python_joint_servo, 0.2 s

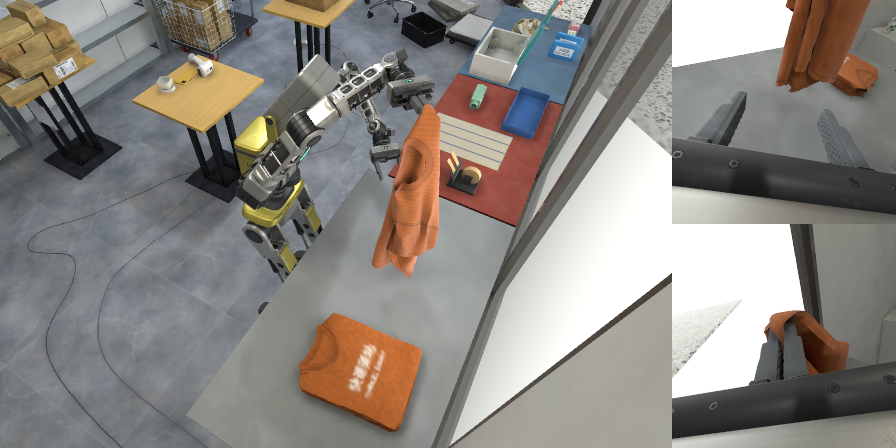R joints 150 -14 -116 45 -116 100 71, 505 -66 756, 70 -71 0, -71 -70 0, 3. L joints 106 95 -128 138 -60 6 -49, 381 185 255, 62 -73 -30, -76 -65 0, 77. Torso joints 433. Base. Camera 653 -903 1391, -25 55 -80, 90 43 1
right.servo_j([2.613, -0.238, -2.017, 0.778, -2.026, 1.753, 1.246])
right.gripper.move(0.003)
left.servo_j([1.843, 1.663, -2.231, 2.404, -1.040, 0.101, -0.862])
left.gripper.move(0.077)
torso.move(0.433)
base.move(0.000, 0.000, 0.000)

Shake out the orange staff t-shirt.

right.servo_j([2.613, -0.238, -2.018, 0.779, -2.027, 1.753, 1.247])
right.gripper.move(0.005)
